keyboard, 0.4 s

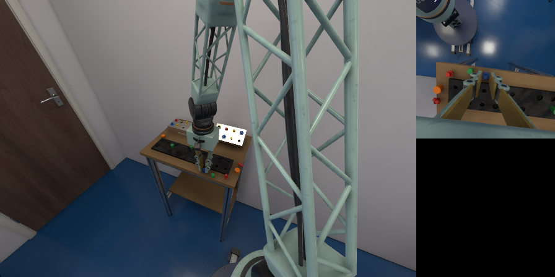R -20 598 506, 0 100 0, -91 0 41, 24. Base. Head -21 39. Camera 1523, 0 63 78, 100 0 0

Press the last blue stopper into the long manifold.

> f5
